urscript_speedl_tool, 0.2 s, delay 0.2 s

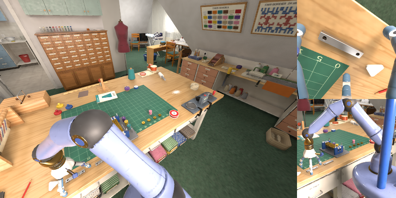R -402 669 222, 0 100 0, -82 0 -58, 139, tips 0 -82 147, 65 38 147, -65 38 147. Camera 694, 0 60 80, 100 0 0

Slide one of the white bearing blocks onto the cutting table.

speedl(in_tool([-0.001, 0.000, -0.105, 0.00, 0.00, 0.00]), a=5)
rq_move(11)
set_thumb([0.000, 0.011, 0.001])
set_index([0.000, 0.000, 0.000])
set_middle([0.000, 0.000, 0.000])
